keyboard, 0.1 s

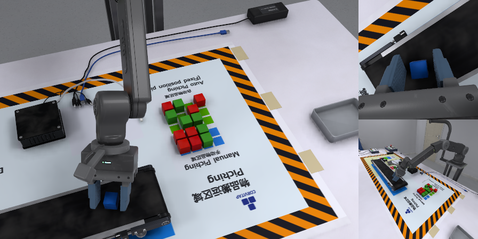R -128 645 317, -5 79 -61, -100 0 8, 46. Camera 731, 1 78 62, 100 -1 0

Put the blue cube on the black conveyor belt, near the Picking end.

> z2
